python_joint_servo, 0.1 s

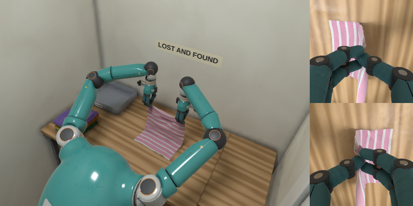R joints 139 57 -78 82 111 -104 -120, 542 -116 1014, 0 -1 -100, -100 1 0, 0, tips 0 -5 142, 12 5 144, -12 5 144. L joints 142 54 -82 79 -67 102 58, 546 100 1018, 0 1 -100, 100 -1 0, 0, tips 0 3 142, 12 -4 144, -12 -5 144. Torso joints 330. Base. Camera -332 -502 1885, 65 42 -63, 57 -82 4
right.servo_j([2.435, 0.988, -1.355, 1.433, 1.943, -1.820, -2.100])
right.gripper.move(0.000)
right.move_thumb(0.000, -0.005, 0.142)
right.move_index(0.012, 0.005, 0.144)
right.move_middle(-0.012, 0.005, 0.144)
left.servo_j([2.487, 0.946, -1.425, 1.385, -1.164, 1.785, 1.008])
left.gripper.move(0.000)
left.move_thumb(0.000, 0.003, 0.142)
left.move_index(0.012, -0.004, 0.144)
left.move_middle(-0.012, -0.005, 0.144)
torso.move(0.330)
base.move(0.000, 0.000, 0.000)

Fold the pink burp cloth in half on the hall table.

right.servo_j([2.413, 0.966, -1.372, 1.390, 1.916, -1.794, -2.136])
right.move_thumb(0.000, 0.018, 0.128)
right.move_index(0.012, -0.012, 0.135)
right.move_middle(-0.012, -0.013, 0.134)
left.servo_j([2.455, 0.921, -1.437, 1.343, -1.196, 1.759, 0.972])
left.move_thumb(0.000, -0.019, 0.128)
left.move_index(0.012, 0.012, 0.135)
left.move_middle(-0.012, 0.011, 0.135)
